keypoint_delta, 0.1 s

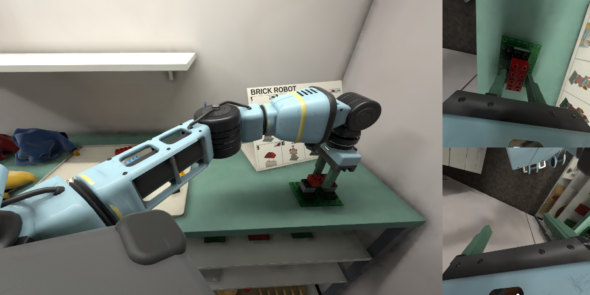R 307 96 -231, 0 100 0, -66 0 75, 110. L 298 353 362, 0 100 0, -4 0 100, 40. Base. Head 48 34. Camera 422, 0 56 83, 100 0 0

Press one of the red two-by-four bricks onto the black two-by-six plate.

R500500500 L500500500499500504500500495 B500500500
